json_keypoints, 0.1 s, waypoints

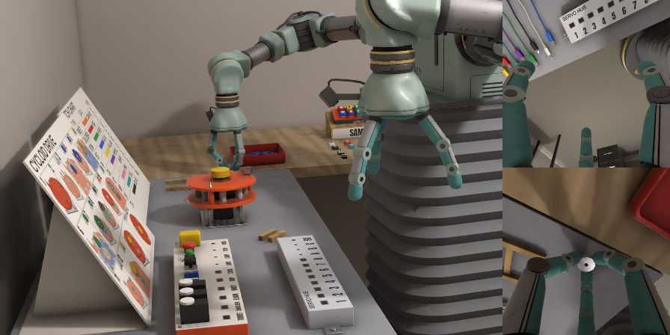R 447 -428 30, 0 0 -100, -99 15 0, 19, tips 0 -17 146, 16 9 146, -15 9 146. L 378 508 209, 0 0 -100, 0 -100 0, 142, tips 0 82 147, 71 -41 147, -71 -41 147. Base. Camera 780 1525 494, -19 -95 -23, -98 21 -6
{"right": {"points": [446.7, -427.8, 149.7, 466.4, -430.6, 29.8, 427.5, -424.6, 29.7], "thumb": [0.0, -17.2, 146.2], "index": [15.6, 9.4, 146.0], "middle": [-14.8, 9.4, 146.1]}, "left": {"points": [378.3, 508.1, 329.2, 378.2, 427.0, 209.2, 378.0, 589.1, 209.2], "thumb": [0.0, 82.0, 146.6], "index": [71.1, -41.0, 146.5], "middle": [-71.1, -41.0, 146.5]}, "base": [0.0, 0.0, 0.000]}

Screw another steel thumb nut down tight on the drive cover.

{"right": {"points": [446.6, -427.3, 150.2, 459.2, -429.3, 30.3, 434.9, -425.4, 30.2], "thumb": [0.0, -10.5, 143.7], "index": [7.2, 4.4, 142.1], "middle": [-7.3, 4.4, 142.2]}, "left": {"points": [378.4, 508.0, 329.1, 378.5, 426.9, 209.1, 378.3, 589.0, 209.1]}, "base": [-0.7, -0.3, 0.000]}
